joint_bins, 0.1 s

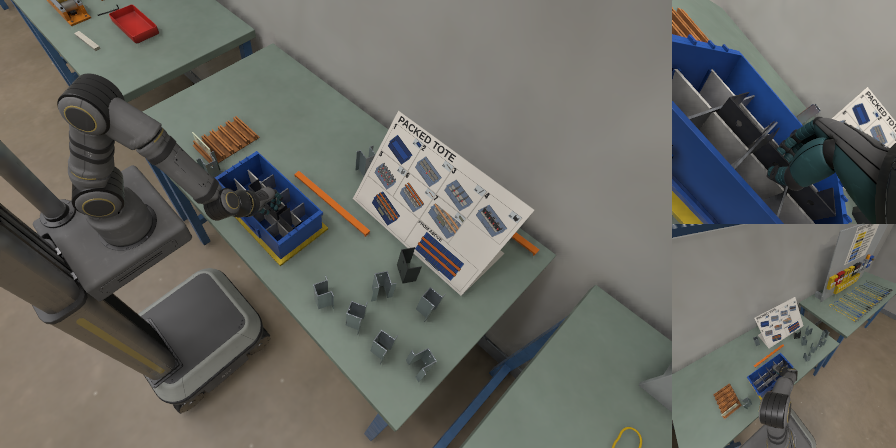R joints 25 16 -26 133 89 41 -130, 375 -202 85, 13 2 -99, 99 8 13, 12, tips 12 27 104, 17 52 105, 3 52 105. Torso joints 585. Base. Camera 78 -789 1031, 36 38 -85, 74 -68 0

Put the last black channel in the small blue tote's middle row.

128 128 128 128 127 128 129 39 128 128 128 128 128 128 128 128 128 128 128 128 128
